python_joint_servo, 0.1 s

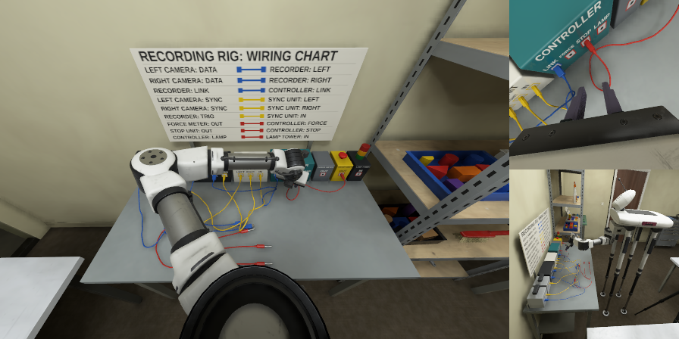R joints -44 95 99 123 -68 -66 -60, 711 -155 119, 38 -18 -91, -43 -90 0, 31. Torso joints 680. Base. Head 0 46. Camera 251 0 673, 70 0 -72, 0 -100 0
arm.servo_j([-0.768, 1.664, 1.729, 2.147, -1.187, -1.148, -1.045])
arm.gripper.move(0.031)
torso.move(0.680)
base.move(0.000, 0.000, 0.000)
head.move(0.000, 0.798)

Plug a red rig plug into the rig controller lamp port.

arm.servo_j([-0.921, 1.687, 1.737, 2.280, -1.248, -1.060, -0.795])
torso.move(0.678)
head.move(0.002, 0.798)
